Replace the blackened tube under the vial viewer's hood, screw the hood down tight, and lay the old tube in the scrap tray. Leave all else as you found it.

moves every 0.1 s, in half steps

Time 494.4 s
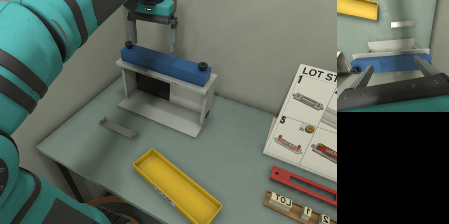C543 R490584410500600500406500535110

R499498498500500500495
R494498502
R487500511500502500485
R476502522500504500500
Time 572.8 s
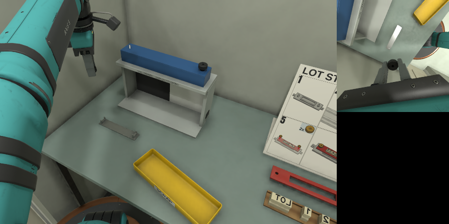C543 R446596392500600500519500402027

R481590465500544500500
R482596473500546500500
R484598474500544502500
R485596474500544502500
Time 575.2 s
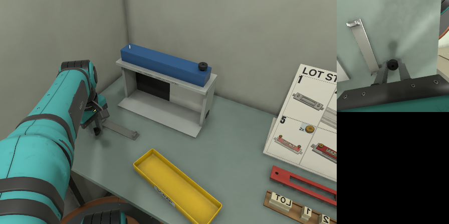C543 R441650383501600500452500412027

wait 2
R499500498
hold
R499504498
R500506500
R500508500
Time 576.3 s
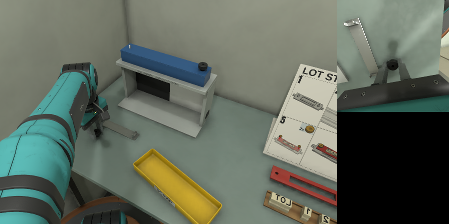C543 R441652383501600500452500412027

R499508498
R499508498
R499508498
R499508498
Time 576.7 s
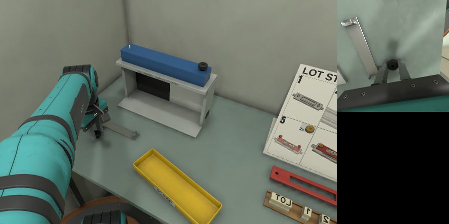C543 R441654383501600500452500412027

R500508500
R500506500
R498504501
R500498500
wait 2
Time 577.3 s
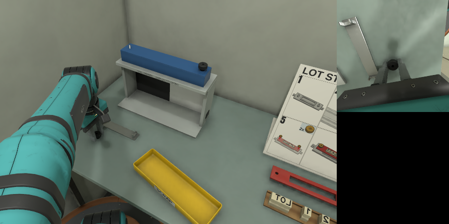C543 R441655383501600500452500412027

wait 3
R498500501500500500515
hold
hold
R499498498
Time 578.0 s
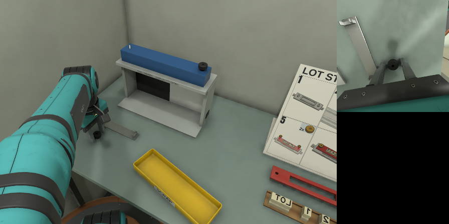C543 R441655383501600500452500412042

hold
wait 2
R500490500
R499478498
R499464498
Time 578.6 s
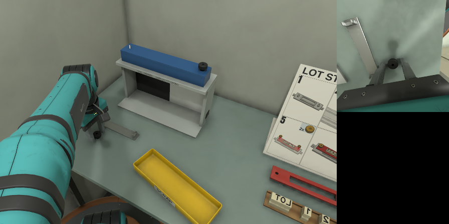C543 R441653383501600500452500412042

R499452498
R502438499
R507426501500502500500
R523416501500512500500
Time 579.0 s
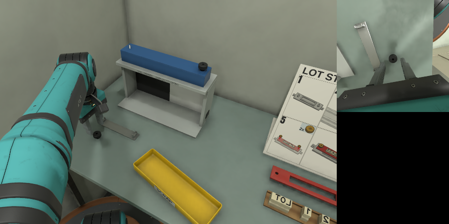C543 R441642383500600500451500413042

R539412501500522500500
R555410503500532500500
R565410502500536500500
R570412503499538498500
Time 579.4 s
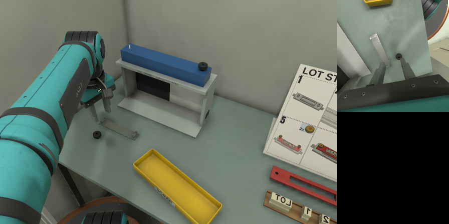C543 R450628383500600500437500422042

R575412503499538498500
R575412504499538498500
R573412504499538499500
R572412505499540499500
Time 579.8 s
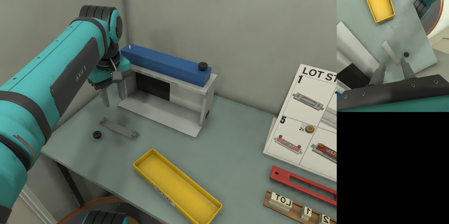C543 R462613384499600500422499438042

R573414504500540497500
R573414502500540497500
R573414502499538497500
R574414504498538499500
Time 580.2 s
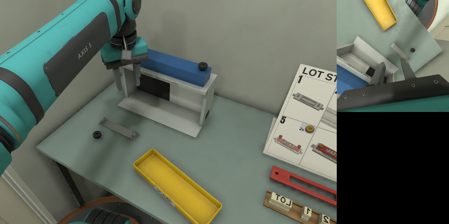C543 R474599384500600500410500457042

R575418507498538499500
R579430513498540499500
R583446519501542498500
R586466525501542498500
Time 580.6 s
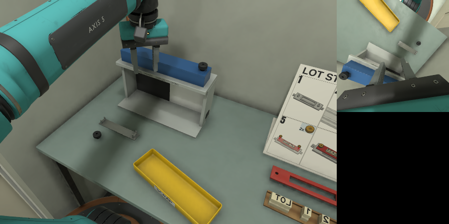C543 R487588387499600500402499479042

R589482531500544498500
R591490535498544498500
R592494535498546498500
R592496537498546498500
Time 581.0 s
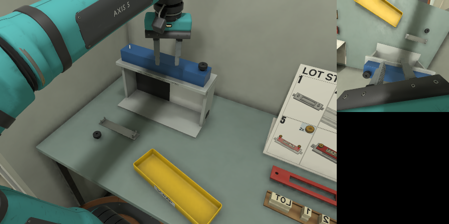C543 R502586392499600500400500504042

R590496537500546498500
R591496535500544500500
R588496534500544500500
R582500532500540498500
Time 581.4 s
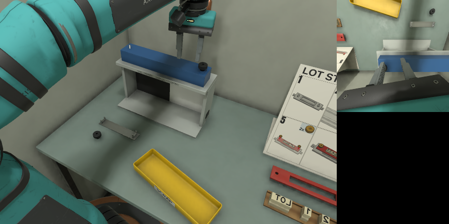C543 R517585399499600500405499530042

R570502528499536498500
R551512519499530498500
R533520513502522499500
R518524505502516499500
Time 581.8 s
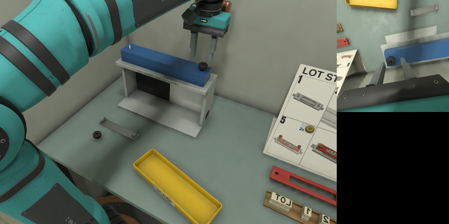C543 R526588402499600500411499545042

R508524503502510499500
R503516501499506498500
hold
hold
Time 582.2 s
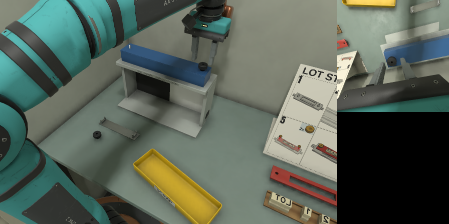C543 R526591403500600500413500549042

hold
hold
hold
hold
R498498496
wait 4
R499500498
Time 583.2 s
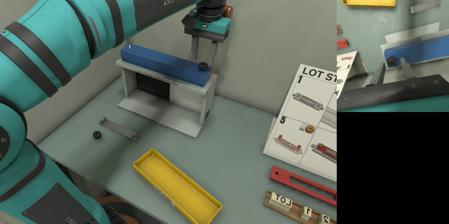C543 R526591402500600500413500548042

R499502498
R501508497
R502512499
R502516499
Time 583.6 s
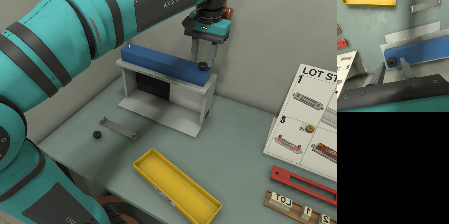C543 R527592402500600500413500548042

R502518499
R501518497
R501516497
R501512497
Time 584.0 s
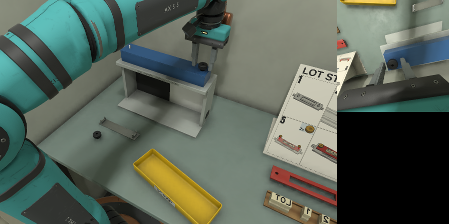C543 R527596402500600499413500548042

R501508497
hold
hold
hold
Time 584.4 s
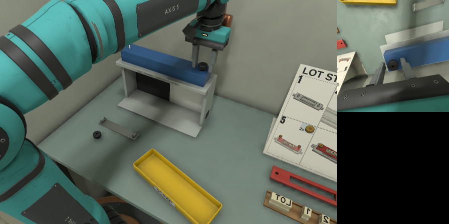C543 R527597402500600500413500548042

R499498498500500500492
hold
R499498498500500500492
hold
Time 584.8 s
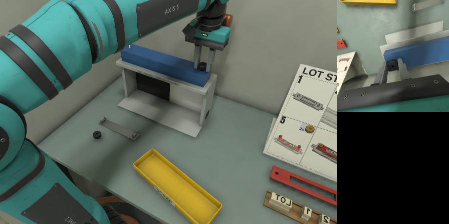C543 R527597402500600499413500548028

R499498498500500500492
hold
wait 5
R499498498500490500500
R499498498500474500500
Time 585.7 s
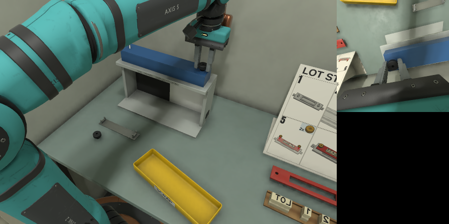C543 R527597402500600499411500546027

R499498498500458500500
R499498498500450500500
R499498498500448500500
R499498498500446500500
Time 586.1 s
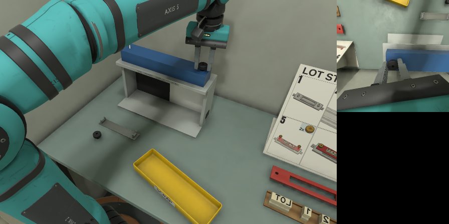C543 R527597402500600499402500520027

R500498498500446500500
R500498498500446500500
R498498498500446502500
R498498498500446502500
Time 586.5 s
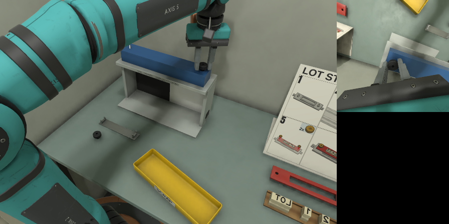C543 R527597402500600499401500489027

R498498498500446500500
R498498498500448502500
R498498500500448502500
R498498499501450503500
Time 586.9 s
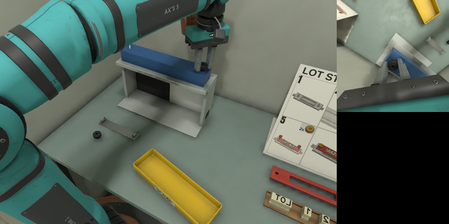C543 R527597402500600500409500460027

R498498499502464501500
hold
R498498499500492500500
hold
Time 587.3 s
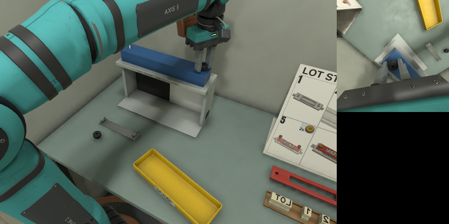C543 R527597402500600500414500449027

hold
hold
R498498499500480500500
R498498499500442500500
R498498499499408502500
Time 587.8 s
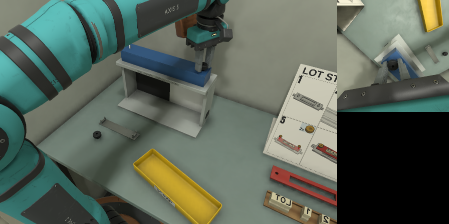C543 R527597402500600500421500439027

R498498499499388502500
R499498499500382500500
R499498498500380500500
R499498498501380502500
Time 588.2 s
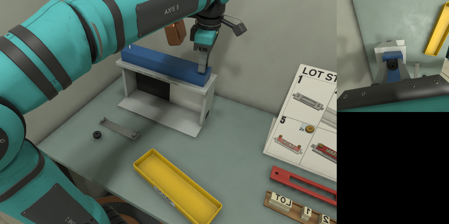C543 R528597402500600500474500403027

R499498498501378502500
R498498498500400500500
R498498498500436500500
hold
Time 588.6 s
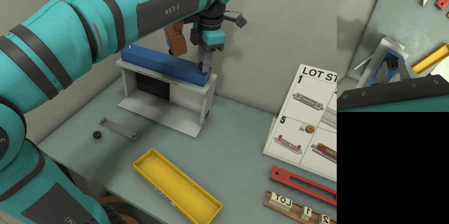C543 R528597402500600500532500405027

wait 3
R499496497
R499494497
hold
hold
R499498497500500500515
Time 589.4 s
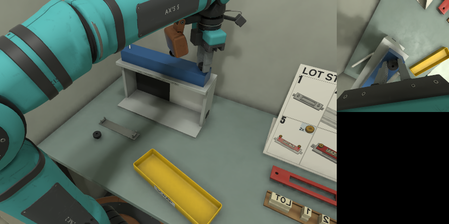C543 R528597402500600500536500407027

hold
hold
hold
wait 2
R498498499500518500500
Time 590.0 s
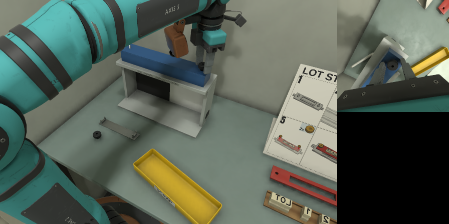C543 R528596402500600500536500407042

R498498499500554500500
R498498499500588500500
R498498499500608500500
R498498498500616500500
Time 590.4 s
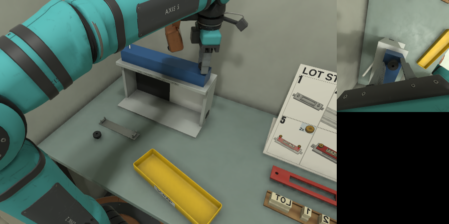C543 R527597402500600500497500400042

R498498498500620498500
R500498498500620498500
R499498498500620500500
R499498498500620500500
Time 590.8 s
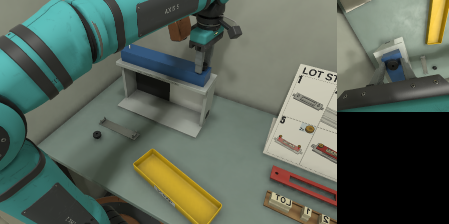C543 R527597402500600499434500425042

R497498497502620499500
R497498497501620498500
R496498498501620498500
R498498499500620500500
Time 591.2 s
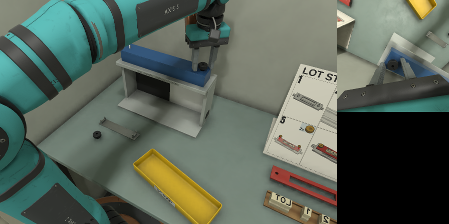C543 R527597402500600500401500484042

R498498498500620500500
R500498498500620500500
R500498498500618498500
R499498498499618498500
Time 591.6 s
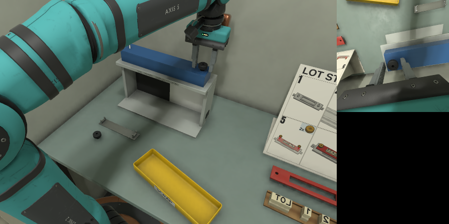C543 R527597402500600499414500551042

R497498499499620498500
R499498498500608500500
R498498499500574500500
hold
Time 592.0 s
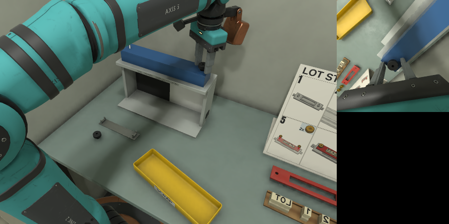C543 R527597402500600499459500591042

hold
hold
hold
R499498497500500500492
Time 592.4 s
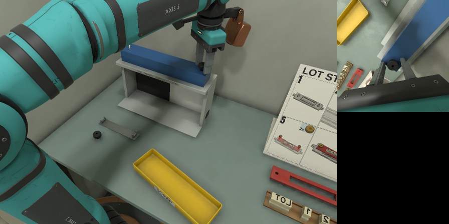C543 R527597402500600499464501593041

hold
R498498499500500500492
hold
R498496499500500500492
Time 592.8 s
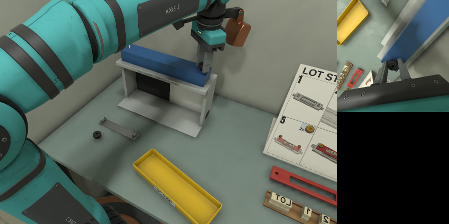C543 R527597402499600499464501593027

hold
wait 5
R499496497500488500500
R498496499500454500500
R499496497500418500500
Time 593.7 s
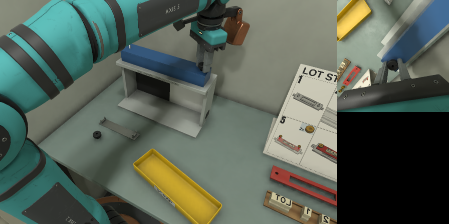C543 R527597402500600499452501587027

R496496498500392500500
R497496498500382500500
R497496497500380500500
R499496496501380502500
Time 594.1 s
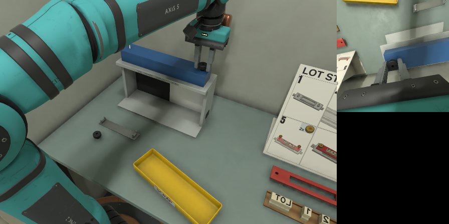C543 R527597402500600499408501539027

R500496496501380502500
R499496496501378502500
R500496498500378502500
R500496498500378502500
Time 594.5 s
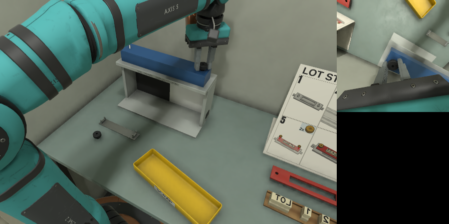C543 R527597402501600499405500470027

R500496498502380502500
R501496498501380503500
R498496499500380500500
R499496499500378500500
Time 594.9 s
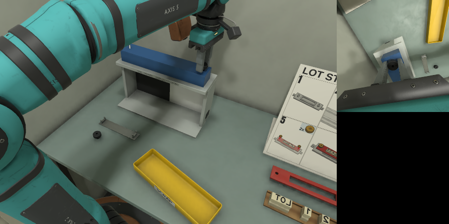C543 R527597402500600500446500416027

R499496498500378500500
R499496498500378500500
R499496498500380500500
R500496498500390500500
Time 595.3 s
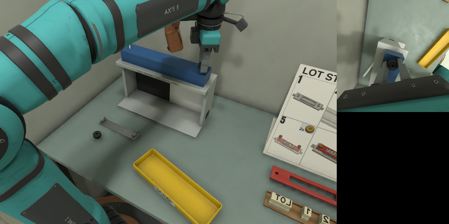C543 R527597402500600500512500401027

R500496498500426500500
R500496500500462500500
hold
hold
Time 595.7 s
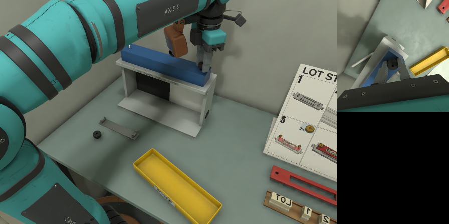C543 R527597402500600500536500407027

hold
R498496499
R498494499
hold
hold
hold
hold
R498492499
hold
R498498499500500500500
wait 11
R499498497
hold
hold
hold
hold
R499498497500500500515
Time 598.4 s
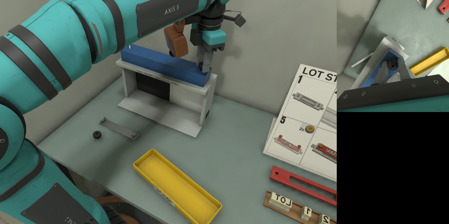C543 R527597402500600500536500407028

hold
hold
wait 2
R498498499500508500500
R498498499500542500500
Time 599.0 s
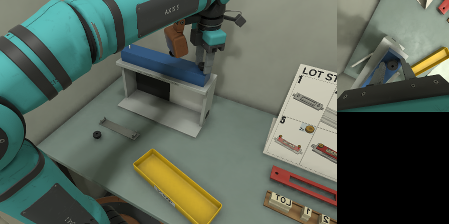C543 R527597402500600500535500407042

R498498499500578500500
R499498497500606500500
R500498498500616500500
R500498498500620498500
